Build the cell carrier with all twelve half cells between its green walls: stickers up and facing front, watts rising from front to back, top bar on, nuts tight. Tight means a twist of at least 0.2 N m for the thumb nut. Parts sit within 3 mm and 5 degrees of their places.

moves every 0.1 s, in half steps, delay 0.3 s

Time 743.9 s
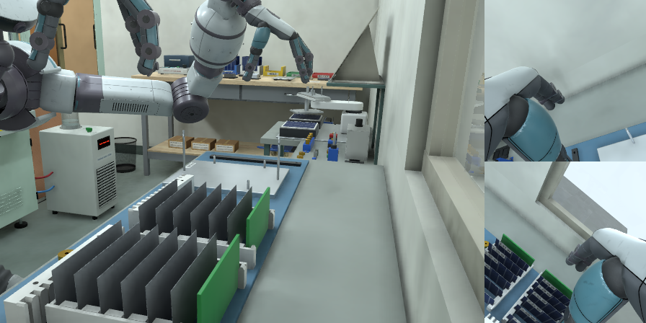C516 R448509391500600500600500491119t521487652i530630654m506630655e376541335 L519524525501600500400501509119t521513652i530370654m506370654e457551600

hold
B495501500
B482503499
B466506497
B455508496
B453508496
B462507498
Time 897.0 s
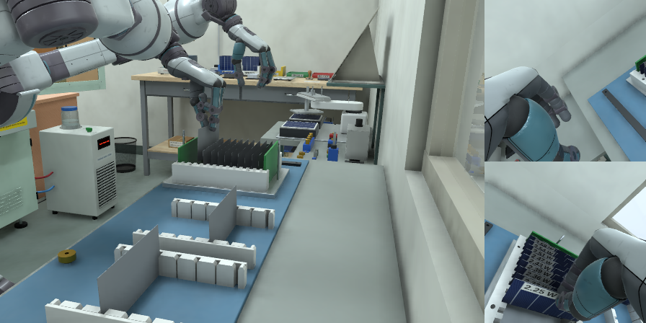C516 R478553516508599486587486452000t522549653i525565655m509556579e424491425 L505534586500600500407500536041t522473653i530411655m506412655e391512657

R495514493505500496500
R497504499
hold
hold
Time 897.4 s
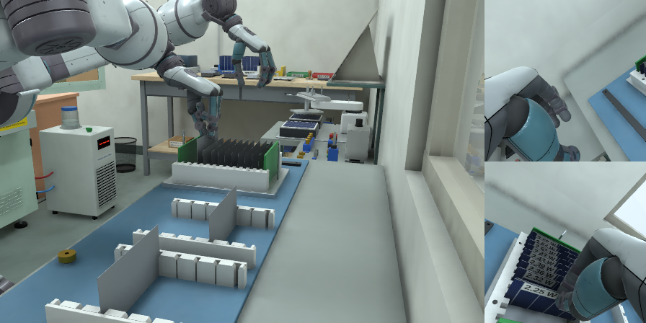C516 R477558514513599490586484452000t522549653i525565655m509556579e424494422 L506534586500600500407500536041t522473653i530411655m506412655e391512657

R499512498504500499500t502507498i501494498
R500522494506500498500t500502499i500498499
R500524494t500499500i500501500
R501512496
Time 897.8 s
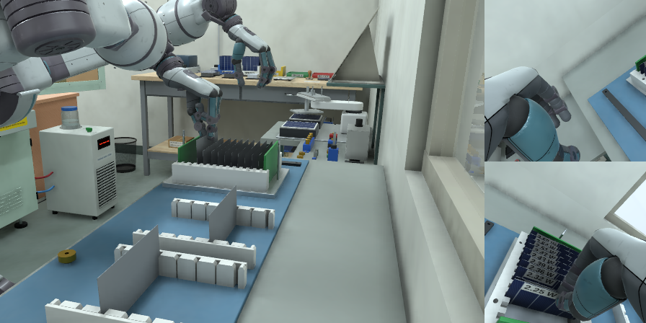C516 R477558515513599491586485452000t522549653i525565655m509556579e424494421 L505534586500600500407500536041t522473653i530411655m506412655e391512657

R500506500t500499500i500501500
hold
Rt500497500i499503500
Rt500494500i499507500m500499504
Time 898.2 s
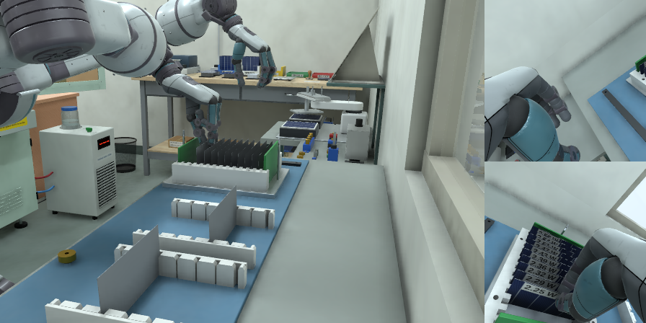C516 R477562514513599493586485451000t521548653i525567655m509556579e424497419 L506534586500600500407500536041t522473653i530411655m506412655e391512657

Rm500500507
Rt500497500i499507500
Rt501500500m500500505
R502490499i500503501m500499508
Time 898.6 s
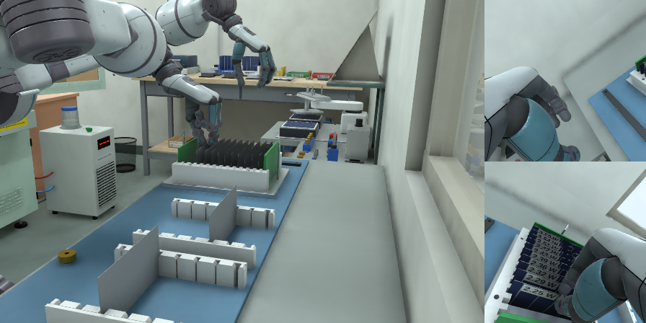C516 R477562514513599493586485451000t521543653i525569654m509555581e424497419 L505534586500600500407500536041t522473653i530411655m506412655e391512657

R499474498t501505499i500499500m500499505
R496466482t501508498i501494499m500500499
R491470457t500508498i501492498m500500496
R488478426501500502500m500500496e468488427
